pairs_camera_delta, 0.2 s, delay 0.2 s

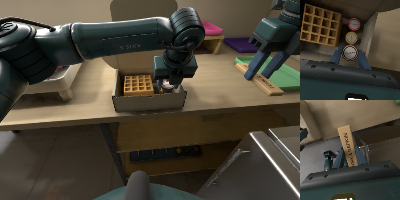R 272 -65 334, -1 67 74, 100 -4 5, 33. L 61 -50 449, -4 41 91, 99 -7 8, 46. Base. Head -4 42. Camera 340, 0 -74 -67

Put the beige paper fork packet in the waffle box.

R: position x=+0 y=+0 z=+0 grip=-4 | L: position x=+0 y=+29 z=+27 rotation rx=+0.0 ry=+0.1 rz=+0.0 grip=-4 | base forward=+0 left=+0 turn_left=+0.0
